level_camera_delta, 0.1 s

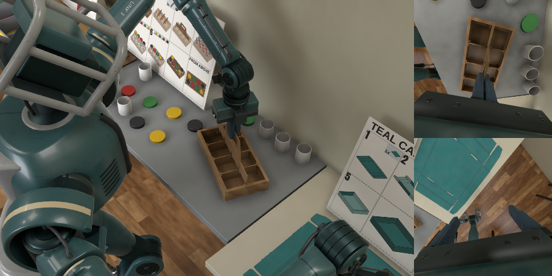R 201 861 399, 0 100 0, 8 0 -100, 110. L 78 998 960, -1 100 0, 95 0 32, 2. Base. Camera 1124, 1 73 69, 100 -1 0

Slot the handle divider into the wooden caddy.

R500500500 L500506500500500500498 B500500500
